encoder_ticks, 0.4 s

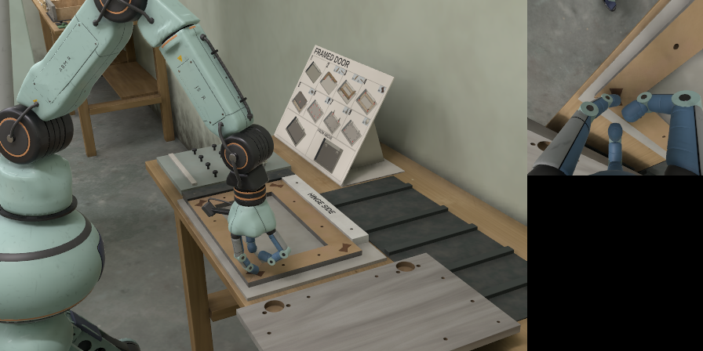R joints 45 31 110 12 34 -69, 305 -334 18, -1 1 -100, 97 25 0, 10, tips 0 1 146, 16 9 108, -16 9 108. Torso joints 255. Base. Camera -71 -1340 699, 34 84 -41, 92 -40 -5
2564,2400,3297,2180,2438,1262,10,0,1,146,16,9,108,-16,9,108,255,0,0,2048

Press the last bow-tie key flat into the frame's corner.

2562,2415,3293,2183,2428,1261,12,0,-5,150,16,9,108,-16,10,108,255,0,0,2048
